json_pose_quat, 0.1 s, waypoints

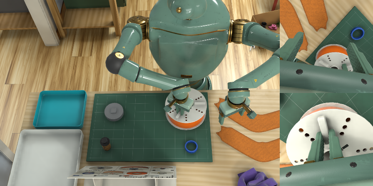R 423 -17 94, 0 0 -100, -43 -90 0, 11. L 519 199 242, 0 0 -100, 51 -86 0, 85. Base. Camera 1274 23 1571, -53 -14 -83, -12 99 -9
{"right": {"position": [0.423, -0.017, 0.094], "rotation": [0.001, -0.975, 0.222, -0.001], "gripper": 0.011}, "left": {"position": [0.519, 0.199, 0.242], "rotation": [0.001, 0.964, 0.266, -0.002], "gripper": 0.085}, "base": [0.000, 0.000, 0.000]}

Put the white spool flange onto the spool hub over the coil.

{"right": {"position": [0.423, -0.017, 0.092], "rotation": [-0.001, -0.974, 0.226, 0.004], "gripper": 0.000}, "left": {"rotation": [0.001, 0.965, 0.260, -0.003], "gripper": 0.086}}
